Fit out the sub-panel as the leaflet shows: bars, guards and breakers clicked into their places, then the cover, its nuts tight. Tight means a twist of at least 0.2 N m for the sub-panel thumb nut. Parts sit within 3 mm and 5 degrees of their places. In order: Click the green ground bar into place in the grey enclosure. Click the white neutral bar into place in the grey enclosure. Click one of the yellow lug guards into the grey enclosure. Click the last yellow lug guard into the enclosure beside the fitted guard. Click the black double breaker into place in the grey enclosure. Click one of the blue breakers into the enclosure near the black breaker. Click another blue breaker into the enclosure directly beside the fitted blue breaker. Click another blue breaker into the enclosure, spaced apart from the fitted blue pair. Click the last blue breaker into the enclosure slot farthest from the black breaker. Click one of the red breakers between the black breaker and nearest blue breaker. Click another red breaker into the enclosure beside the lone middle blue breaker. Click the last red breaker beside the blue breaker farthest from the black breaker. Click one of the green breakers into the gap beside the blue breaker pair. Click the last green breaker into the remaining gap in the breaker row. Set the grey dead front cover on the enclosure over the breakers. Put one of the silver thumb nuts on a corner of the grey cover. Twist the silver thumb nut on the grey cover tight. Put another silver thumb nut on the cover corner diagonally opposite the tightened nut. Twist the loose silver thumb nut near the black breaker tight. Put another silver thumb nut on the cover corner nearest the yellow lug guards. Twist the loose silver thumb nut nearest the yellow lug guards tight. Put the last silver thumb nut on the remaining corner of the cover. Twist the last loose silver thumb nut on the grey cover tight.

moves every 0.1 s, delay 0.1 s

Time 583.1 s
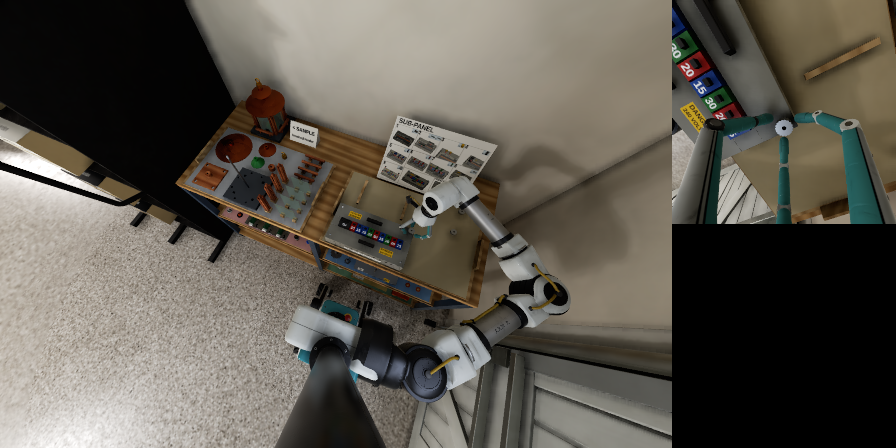C568 R581721330500600500592500539038t500475700i522512699m478513700e634652259

R499499499500424500500
R499499499500425500500
R498499500500425500500
R498499500500425500500
R498499500500428500500
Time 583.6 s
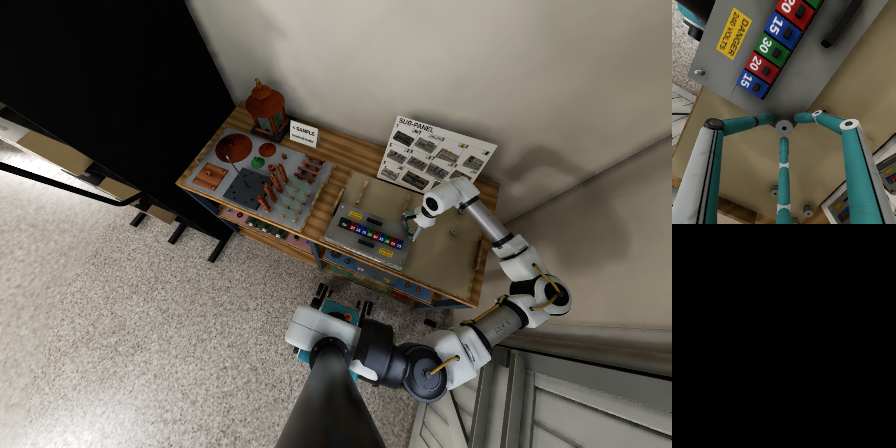C568 R581721330500600500523500597038t500475700i522512699m478513700e634651259

R499498500500447500500
hold
hold
hold
R498499499
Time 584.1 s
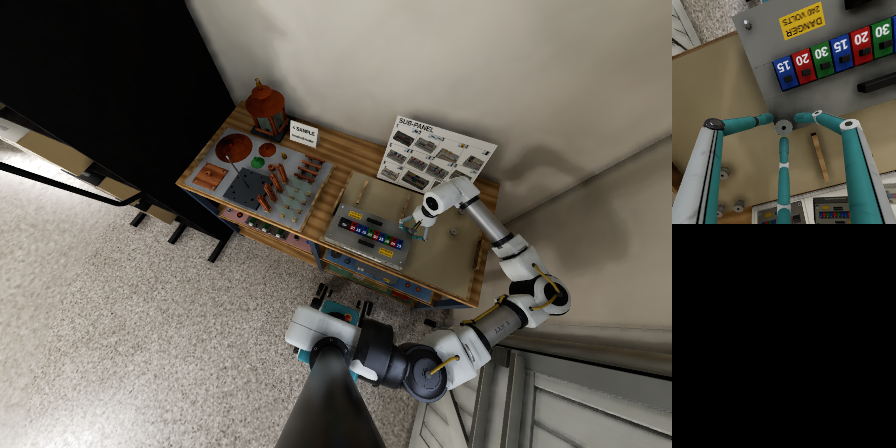C568 R581721330500600500467500594038t500475700i522512699m478513700e634652259

hold
Rt500503500i498499501m503498500
Rt500509500i493496501m508495500
R499499499500501500500t500511500i490494500m510494500
R499499499500502500500t500506498i493496498m507496498
R499499499500503500500t500510496i489494495m513493495
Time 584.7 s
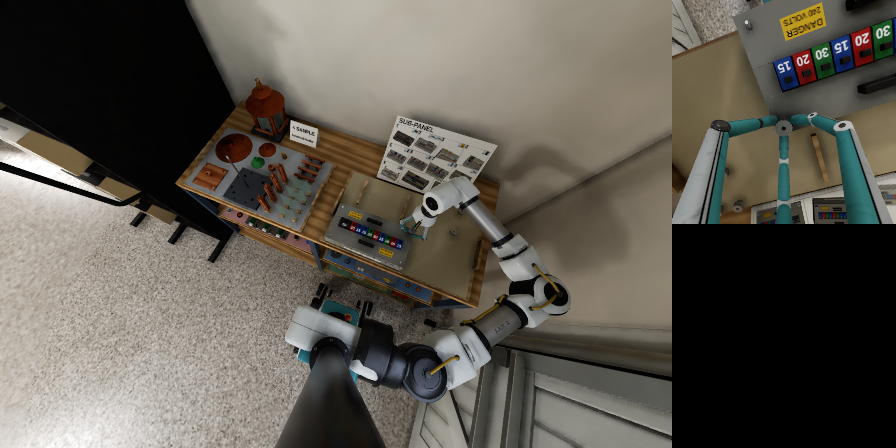C568 R581721330500600500468500595023t500482700i515509700m484509700e634652259

R499499499500505499500t500514495i483490493m518489492
R499498499500511499500t500514495
R498498499500529500500m518489493e501498498
R498498500500548500500i483490493
R498498500500563500500t500513496i483491493m517487492
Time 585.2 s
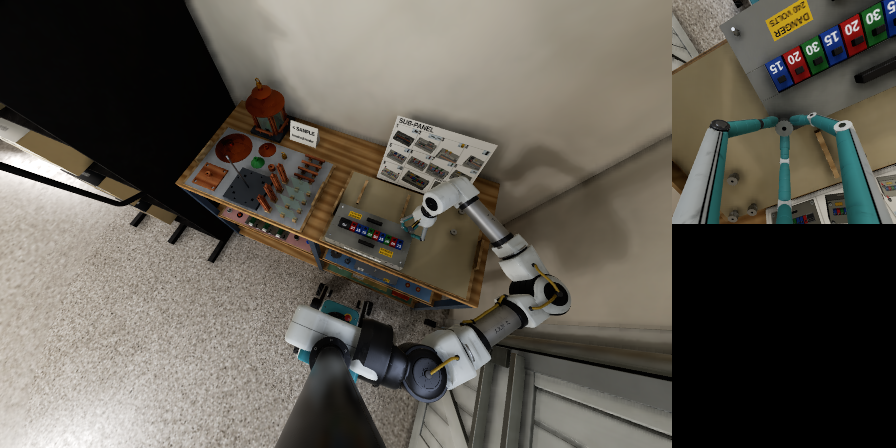C568 R581721329500600500494500600021t500484698i515508699m486510699e634651259

R498498500500570500500
R498498500500573500500
R499498499500575500500i481492493m518487492e501499498
R499498499500575500500t500515495m518486492
R499498499500575500500i480491492
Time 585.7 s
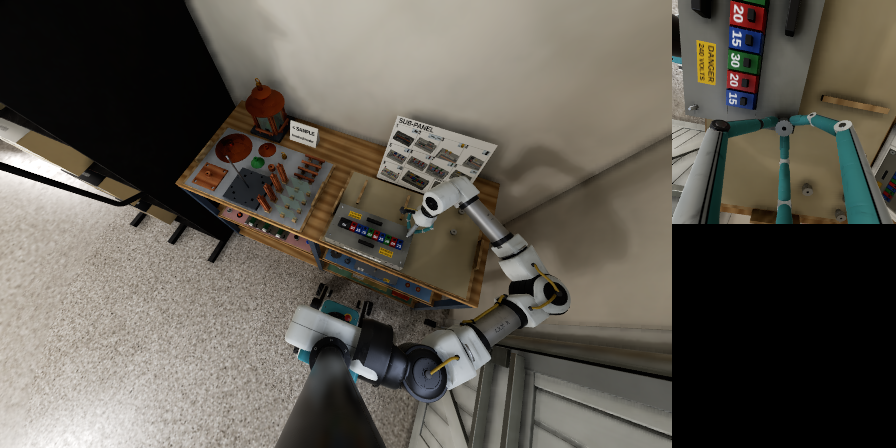C568 R581721329500600499580501560020t500484698i515508699m486509699e634651259

R499498499500575499500
R499498499500575499500
R498498499500575499500
R499498499501575500500e501500497
R499498499501575500500
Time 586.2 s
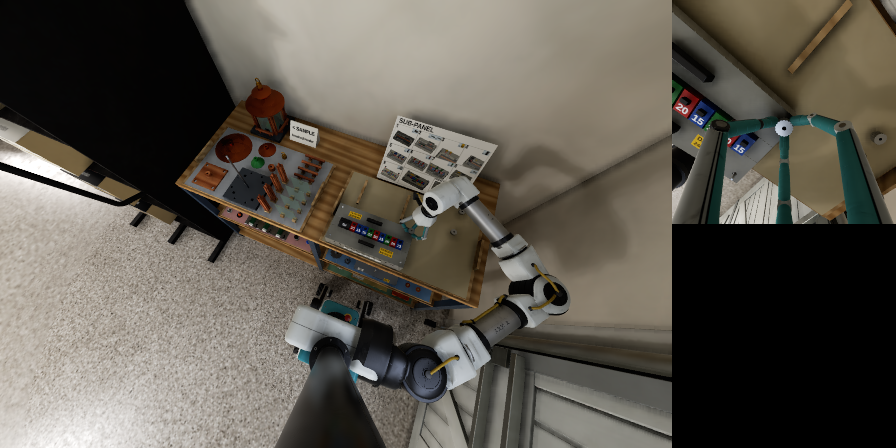C568 R581721329500600500592500462020t500484698i515508699m486509699e634652259

R499498499500575500500
R498498499500575500500
R498498499500575500500
R498498499500575500500e501500498
R498498499500575500500
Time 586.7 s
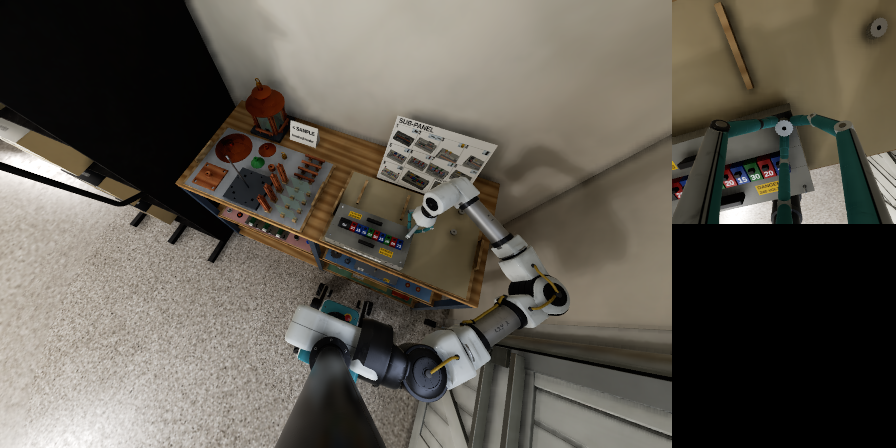C568 R581721330500600500515500401020t500484698i515508699m486509699e634653259

R498498499500575500500
R498498499500575500500
R498498499500575500500
R498498499500575500500i480492493m518485492e501500498
R498498499500575500500
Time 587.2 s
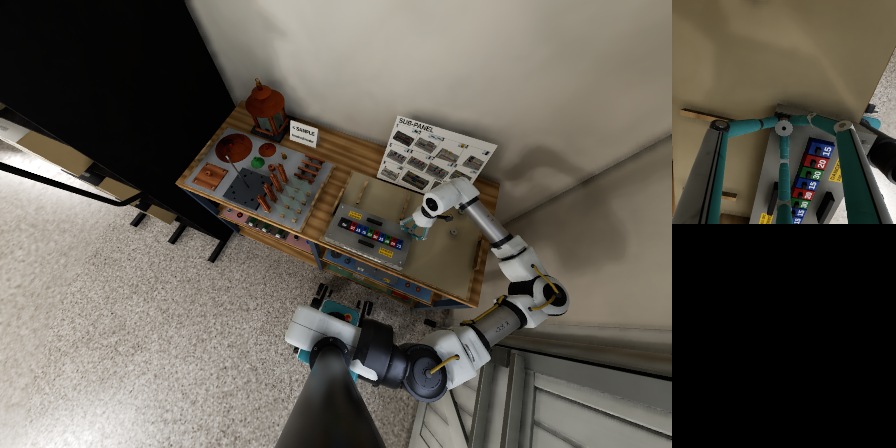C568 R581721330500600500423500436020t500483699i515508699m486508699e634653259

R498498499500575500500
R498498500500575500500
R498498500500575500500
R499498500500575500500e500500500
R499498500500571500500
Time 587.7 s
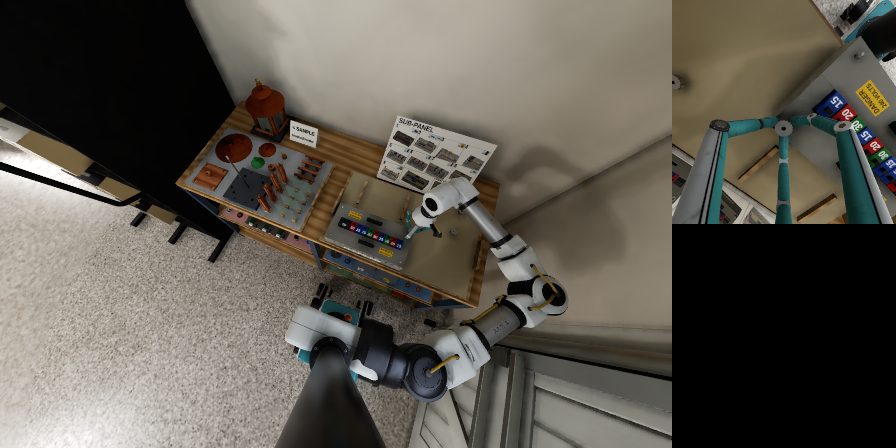C568 R581721330500600500406500533020t500483699i514508699m485508699e634654259

R499498500500552500500t500515495i482491493
R499498500500530500500
hold
hold
hold
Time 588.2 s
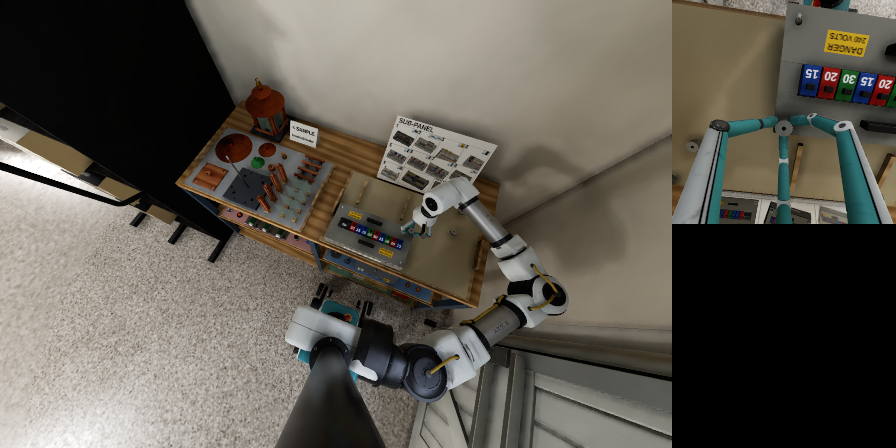C568 R581721330500600500430500571020t500483699i514508699m485508699e634653259

hold
R499498499500499500500t500511497i486493495m515490494
R499498499500494500500t500504499i495498498m505497498
R498498499500475500500t500499500i501500500m499500500
R498498499500454500500t500499500i501501500m499500500
R498499500500438500500t500498500i501500500m499501500
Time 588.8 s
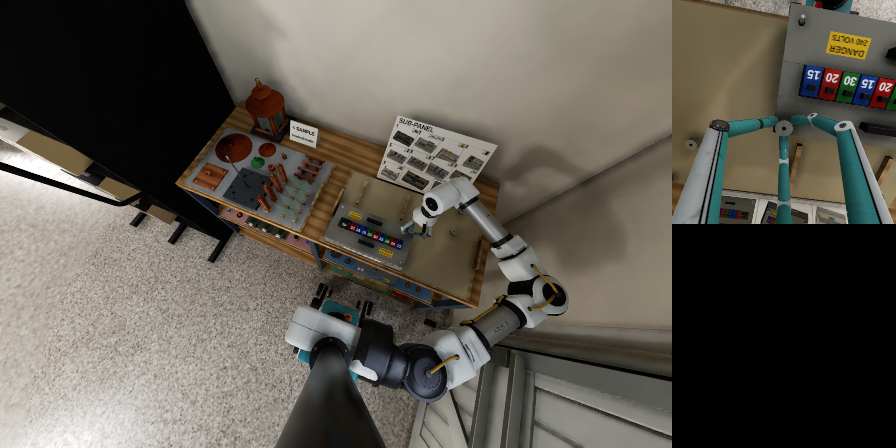C568 R581721329500600500421500561024t500482699i515509699m483509699e634653259

R499499500500430500500t500498500i502501500m499501500e501498498
R499499499500427500500t500495500i505502500m495503500
R499499499500426499500t500495500i505503500m495503500
R499499499500426500500
R498499499500426500500i502501500
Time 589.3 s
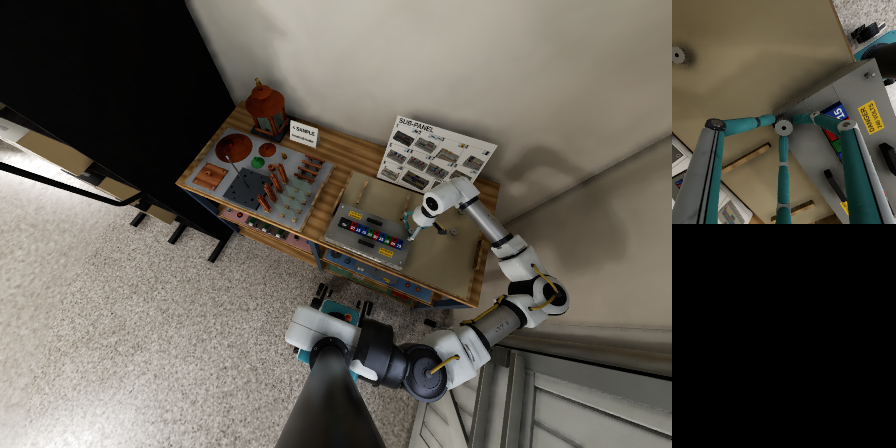C568 R581721330500600500404500470035t500476699i521512699m479512699e634653259

R498499500500426500500m500501500
R498499499501426500500e501498498
R499498499501426500500
R499498499500426500500
R499499499500426500500
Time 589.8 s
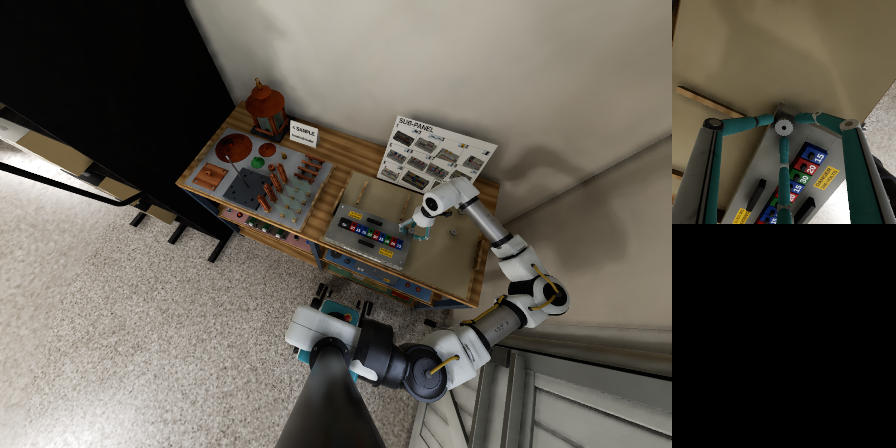C568 R581721329500600500475500403037t500475699i522513699m478513699e635652259

R499499500500426500500
R499499500500426500500
R499499499500425500500e501498498
R498499499500425500500
R498499499500426500500
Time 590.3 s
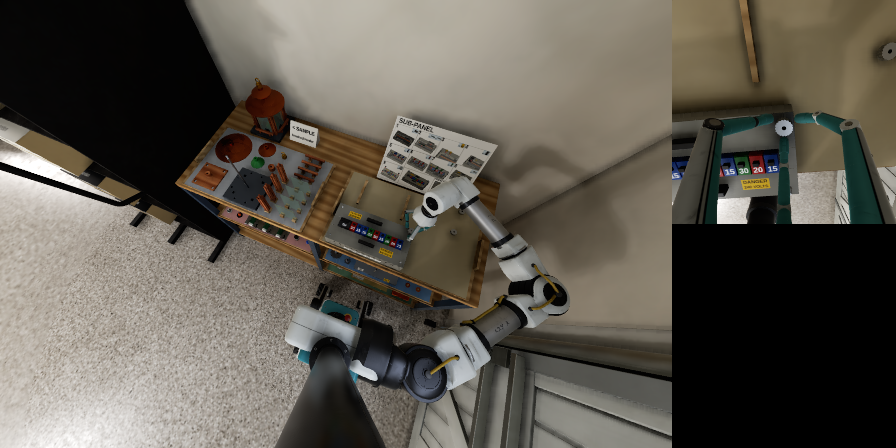C568 R581721329500600500570500428037t500475699i522513699m478513699e634652259

R499498499501426500500
R499498500501426500500
R499498500500426500500
R499499500500426500500e501498498
R498499500500426500500
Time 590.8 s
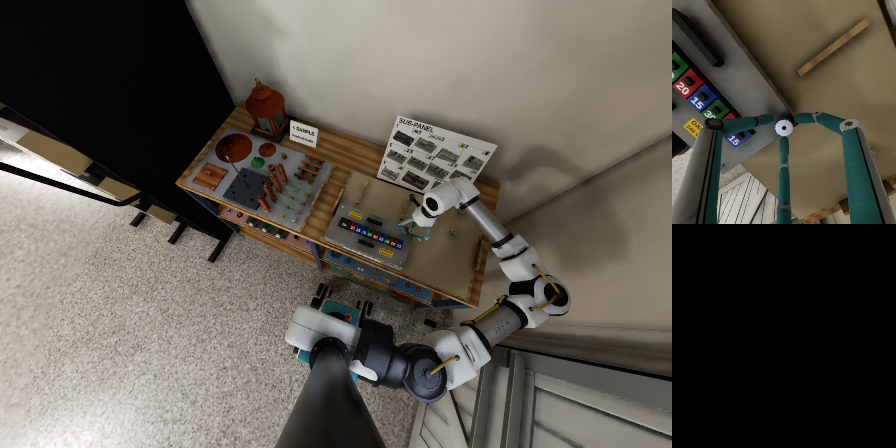C568 R581721330500600500598500522037t500475699i522513699m478513699e634652259

R499499499500429500500
R499499499500448500500
hold
hold
hold
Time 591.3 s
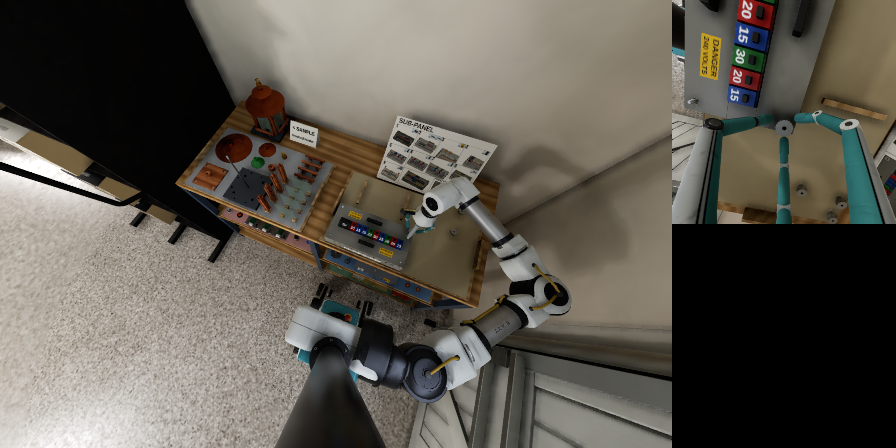C568 R581721330500600500557500582037t500475699i522513699m478513699e634652259

hold
hold
Rt500502500i498499500m502499500
R498498500500501500500t500507500i493496500m507496500
R498498500500502500500t500511500i490494500m510494500
R498498500500504500500t500502500i496498499m504498499
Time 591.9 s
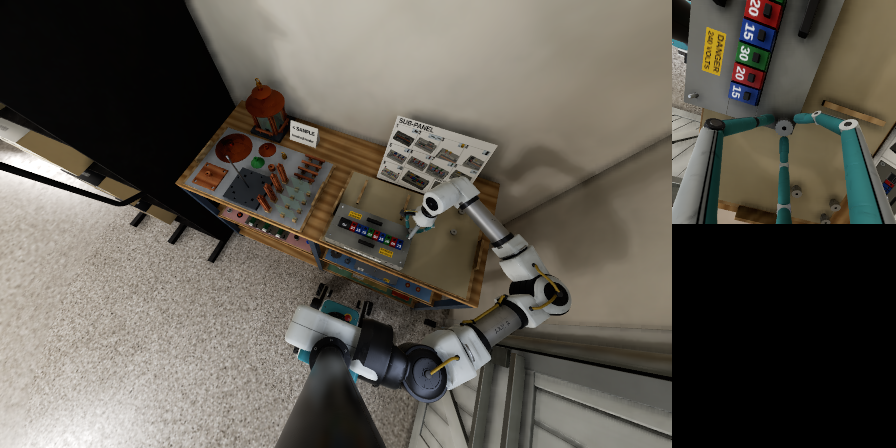C568 R581721330500600500556501583028t500480699i518510699m482510699e634652259

R499499499500506500500t500507498i491495497m510494496
R499499499500510499500t500513495i483490493m518489492
R499499499500526499500t500515495i481489493m520488492
R498498499500544500500
R498498499500558500500e501499498
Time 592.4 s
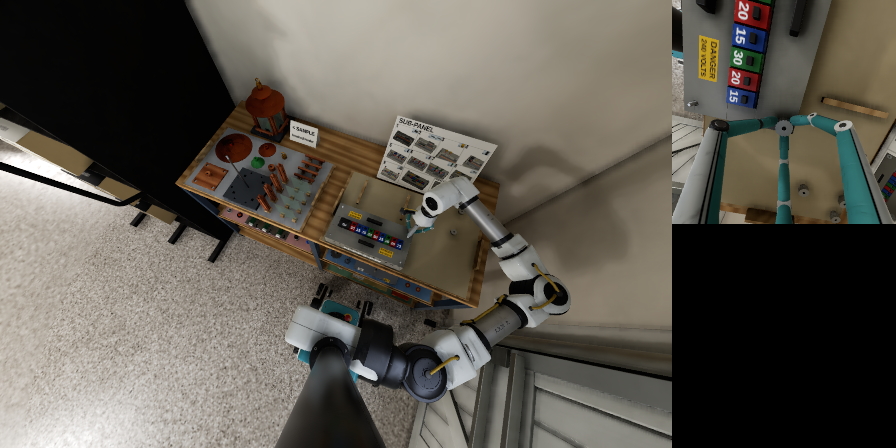C568 R581721330500600500570500571021t500483698i515508699m486509699e634652259

R498498499500564500500m517488493
R498498500500566500500i480491493m517487493
R498498500500567500500
R499498500500568500500
R499498499500568499500
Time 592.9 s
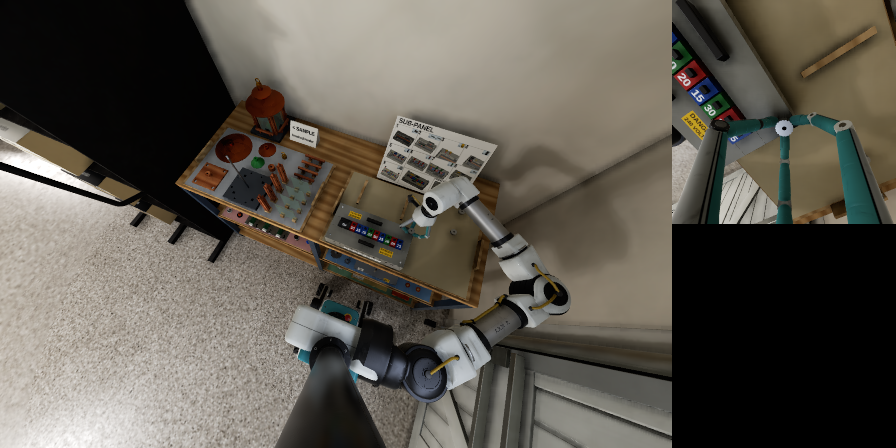C568 R581721330499600500600501492021t500484698i515508699m486509699e634652259

R498498499500568499500
R498498499500568499500e501499498
R498498499500568500500
R499498499500568500500i480492492
R499498499500568500500
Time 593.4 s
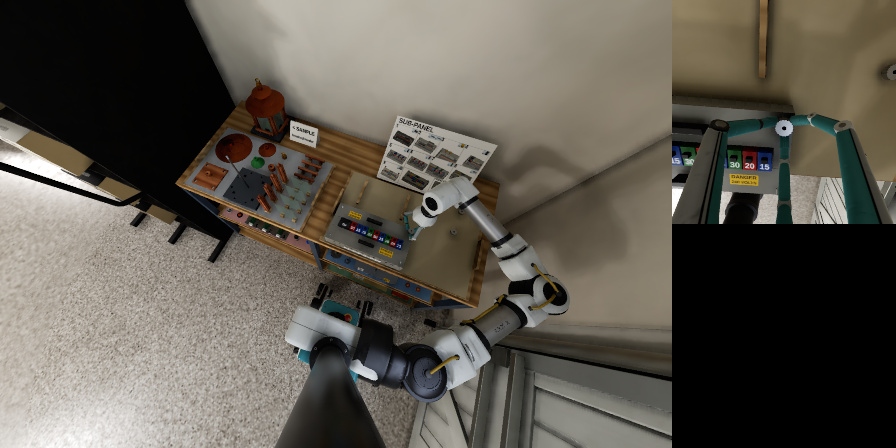C568 R581721330500600500552500415021t500483698i515508699m486509699e634652259

R499498499500568500500
R498498499500568500500e501500498
R498498499500568499500m516487492
R498498499500568499500
R498498499500565500500
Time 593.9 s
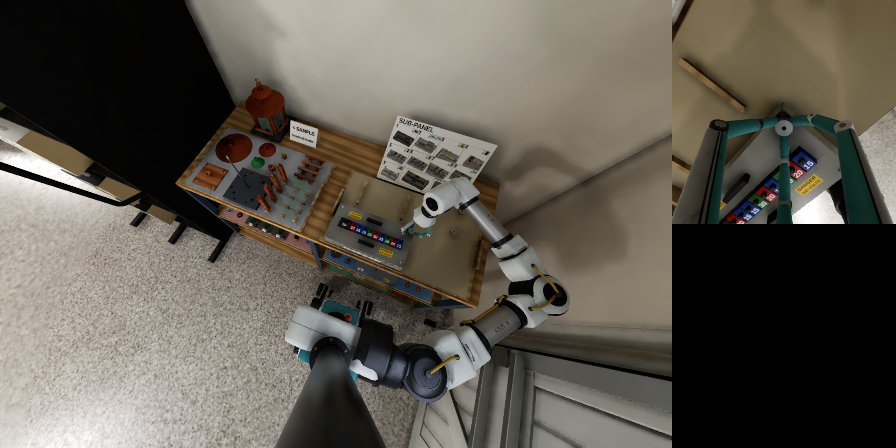C568 R581721330500600500463500407021t500483698i515508699m486509699e634653259

R498498499500547500500
R499498499500527500500
Ri479494492m515486493
hold
hold
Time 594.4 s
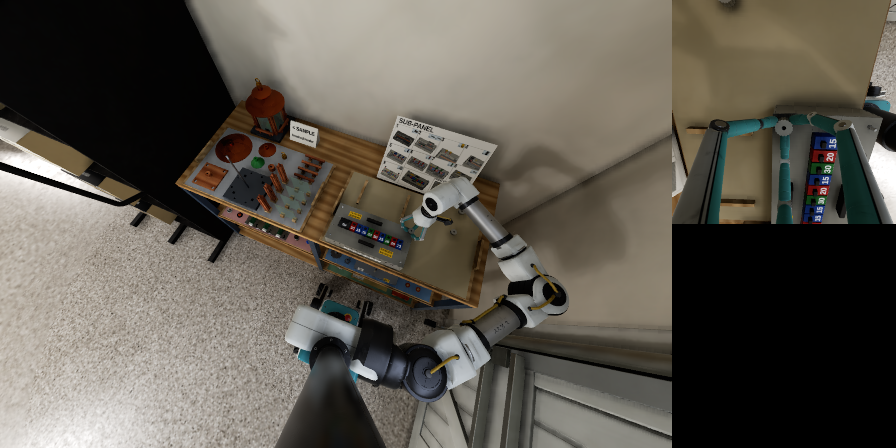C568 R581721329500600500423500437020t500483698i515507699m486509698e634653259

hold
R499498500500499500500t500510497i484496495m511489495
R499498499500496500500t500503499i494499499m504496499
R498498499500488500500t500499500i501500500m499500500
R498498499500481500500t500499500i501501500m499500500
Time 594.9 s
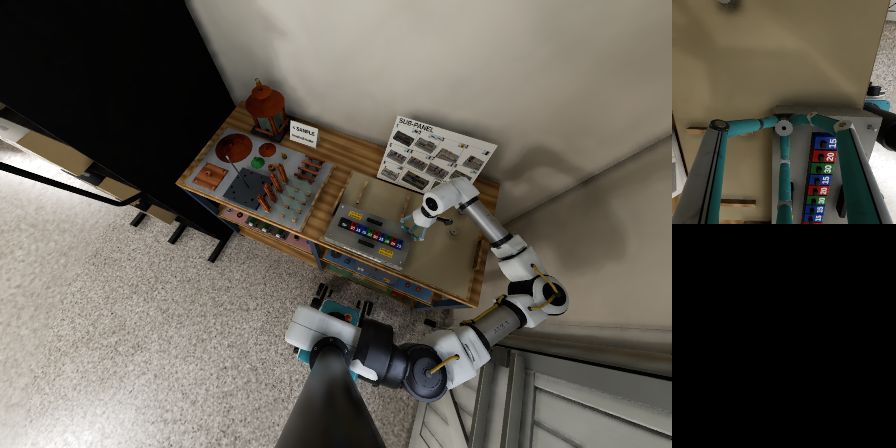C568 R581721330500600500425500434023t500482698i516507699m485510699e634653259

R498498500500482500500t500498500i501501500m499501500
Rt500498500i502501500m499501500
R499499500t500495500i504503500m496503500
Ri504503500m495502500
R499499499t500497501i503503500
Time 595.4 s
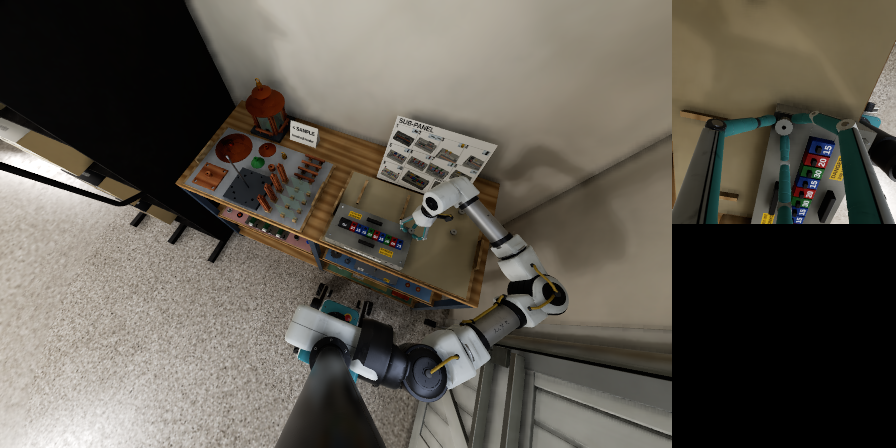C568 R581721330500600500437500423033t500476699i521511699m481512699e634653259

Rt500499501m497500500
Rt500501500i497500500m502498500
Rt500507500i492496500m507495500
Ri494497500m505497500
Rt500508498i492495497m508495497
Rt500517494i480488492m520489492
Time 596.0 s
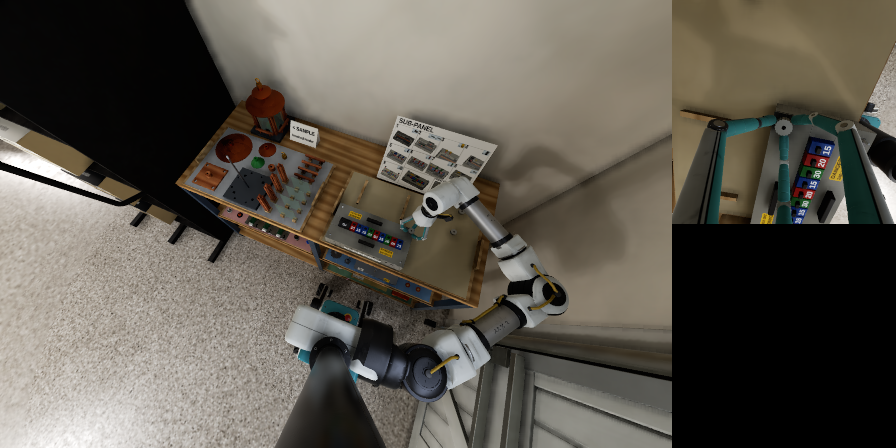C568 R581721330500600500437500423023t500482699i515509699m485509699e634653259

Rt500527489i468481484m532482484
Rt500527489i467480484m533481484
Rm533482484
Ri469480484
hold
Rm534483484
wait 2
R498498499500502500500
R498498500500504500500
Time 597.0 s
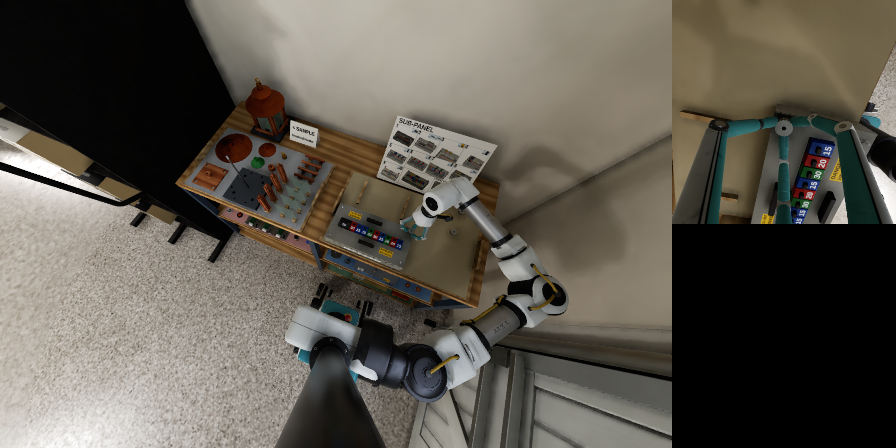C568 R581721330500600500436500423020t500484698i513509698m486508698e634653259

R498498500500505500500
R498498499501506499500
R498498499501506499500
R498498499500506500500
R499498500500506500500
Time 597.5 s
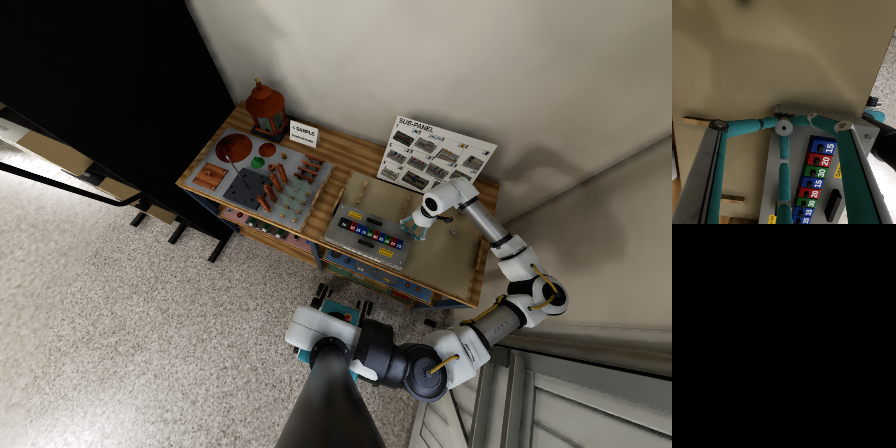C568 R581721330500600500430500428020t500484698i514508698m487509698e634653259

R499498500500506500500
R499498499500506500500
R499498499500506500500
R499498499500506500500i466482483m531480484
R499498499500507499500
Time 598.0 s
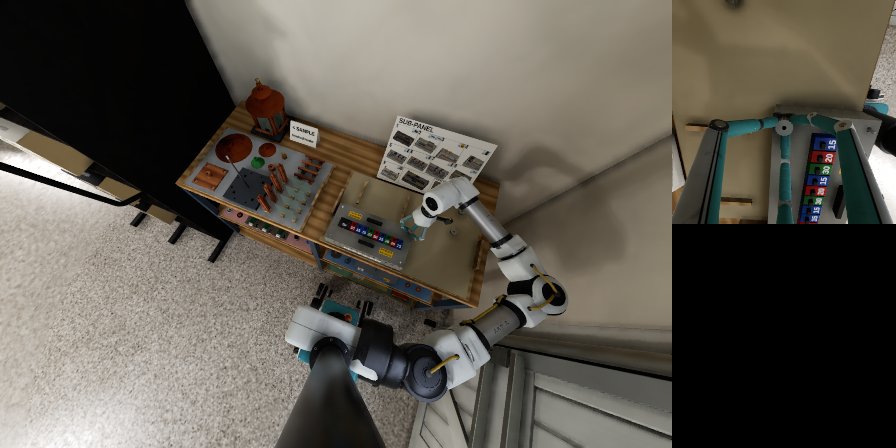C568 R581721330499600500424499434019t500484698i515507698m488510698e634653259

R499498499500507499500e502497497
R499498499500506499500
R499498499500506500500t500525491i465484483m530478484
R499498499500506500500
R499498499500507500500
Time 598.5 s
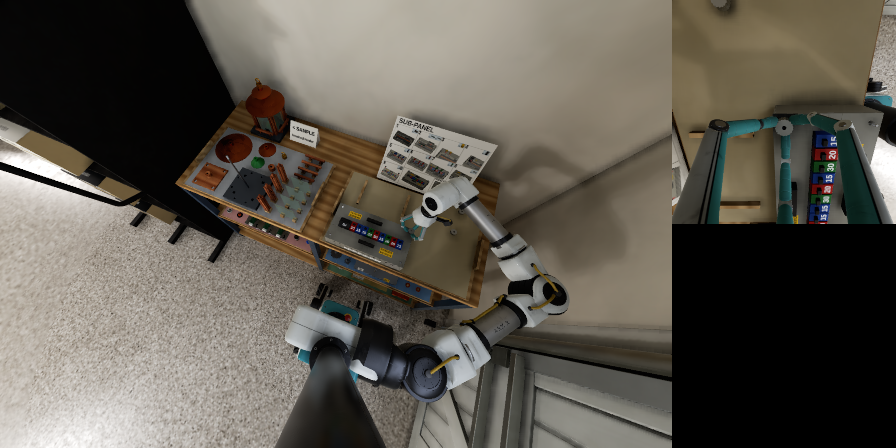C568 R581721330500600500419500441019t500484698i515506698m488510698e634653259

R499498499500507500500i464486483m529477484
R499498499500507500500
R498498499500506500500
R498498499500506500500i463487483m528475484
R498498499500506500500
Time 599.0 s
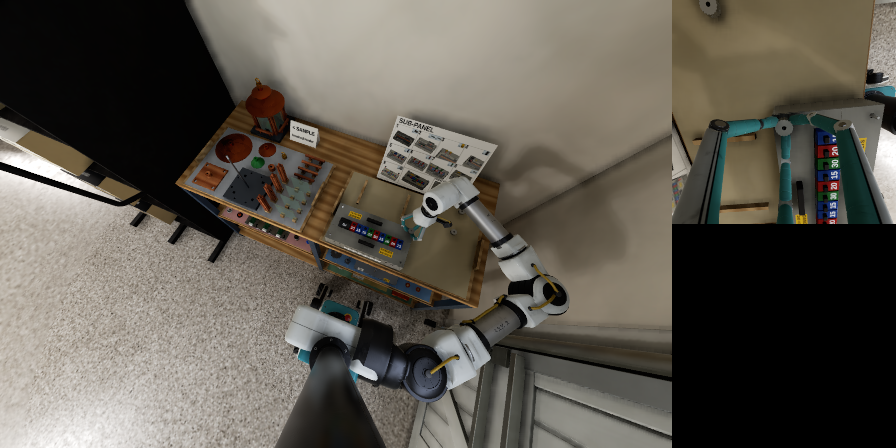C568 R581721330500600500414500448019t500484698i515506698m488510698e634653259

R499498499500507500500
R499498499501507500500
R499498499501507500500i463488483m528475484
R498498499500507499500
R498498500500507499500i463489483m528474484
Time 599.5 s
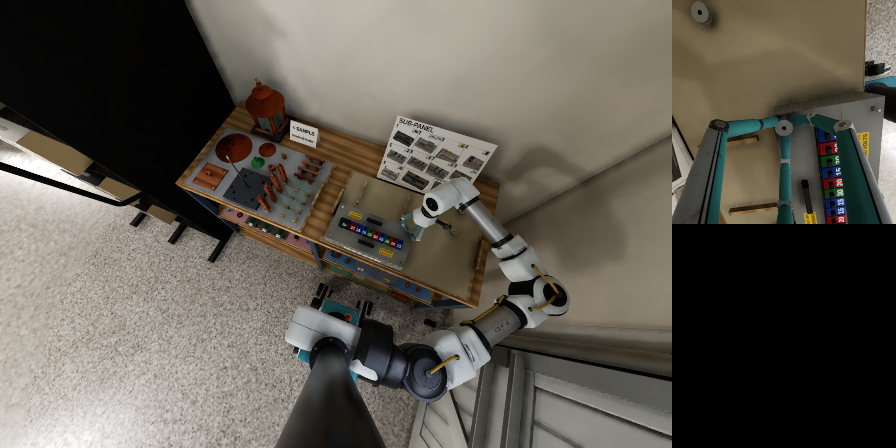C568 R581721330500600500410500456019t500484698i515507698m487510698e634653259

R498498500500506500500
R499498499500505500500
Ri462489483m527473484
hold
hold
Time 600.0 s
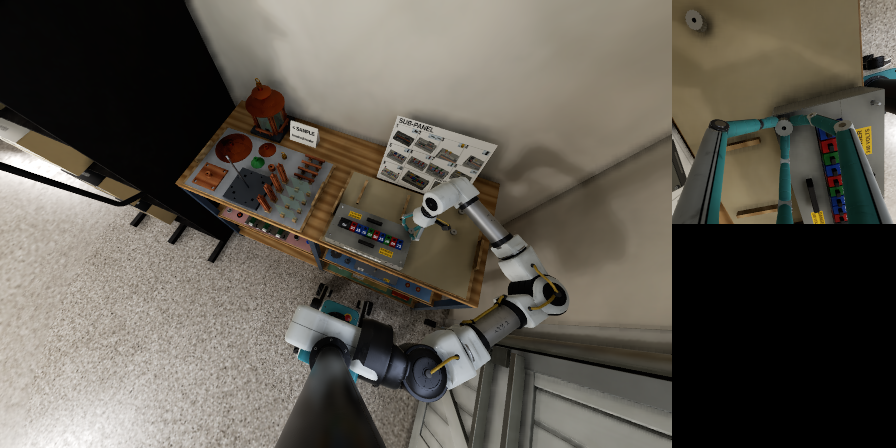C568 R581721330500600500408500461019t500484698i514507698m487509698e634653259

hold
R498498500500502500500i462490483m528473483
R498498500500504500500
R498498500500505500500
R498498500500506500500
R498498500500506500500
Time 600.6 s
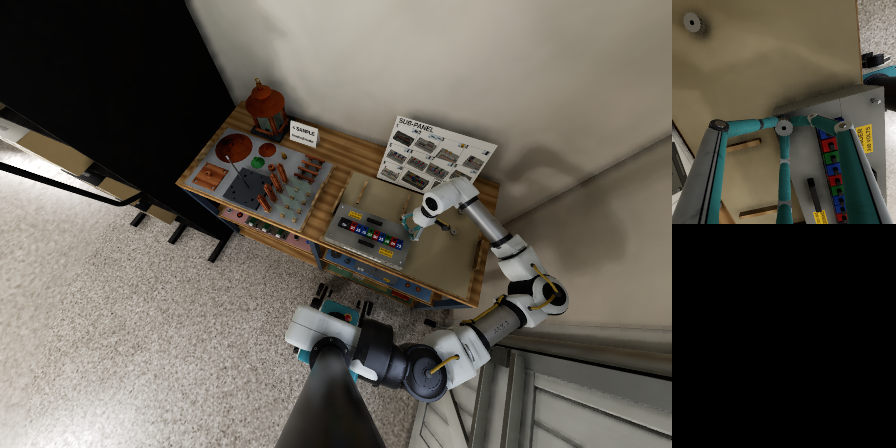C568 R581721330500600500407500464019t500484698i514508698m487509698e634653259

R499498499500506500500
R499498499501506500500
R499498499501506500500
R498498500500506499500
R498498500500506499500t501524491m527472483
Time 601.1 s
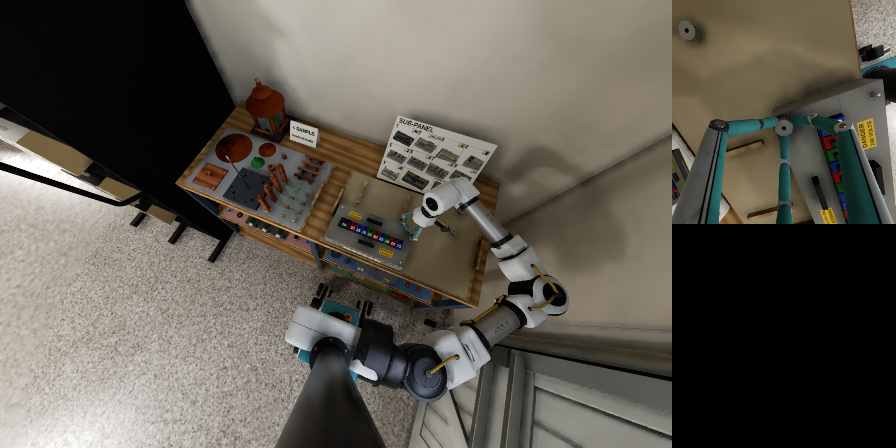C568 R581721330500600500404500471019t500484698i514508698m487509698e634653259

hold
R499498500500503500500
hold
hold
hold
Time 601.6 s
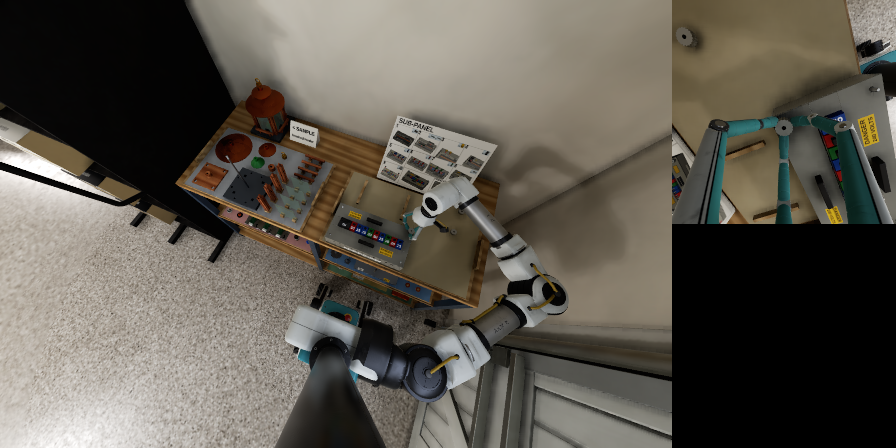C568 R581721330500600500403500475019t500484698i514509698m486508698e634653259

R499498499500503500500
R499498499500504500500
R499498499500506500500m528474483
R499498500500506500500
R498498500500506500500
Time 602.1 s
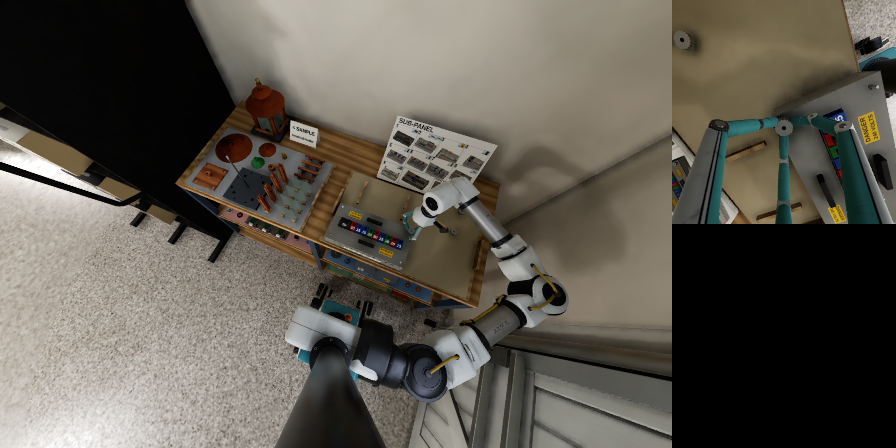C568 R581721330500600500402500479019t500484698i514509698m486508698e634653259

R498498499500506499500
R498498499500506499500
R499498499501506500500
R499498499501507500500
R499498499500507500500
